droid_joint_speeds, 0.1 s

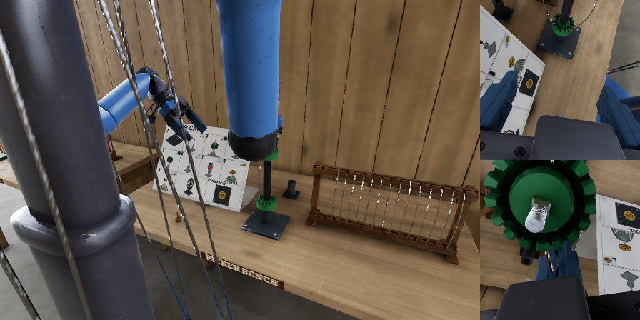R joints -13 2 106 0 -108 172, 434 -130 985, 0 0 -100, -37 93 0, 5. L joints 4 -14 124 44 -104 -75, 353 83 1057, 6 -67 -74, -100 -9 0, 94. Torso joints 841. Base. Camera -331 -381 1309, 84 38 -40, 40 -92 -3

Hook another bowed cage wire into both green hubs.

[-0.01, -0.02, -0.03, 0.00, 0.05, 0.01, 1.00, 0.00, 0.00, 0.00, 0.00, 0.00, 0.00, 0.00, 0.000, 0.000, 0.000, 0.00]
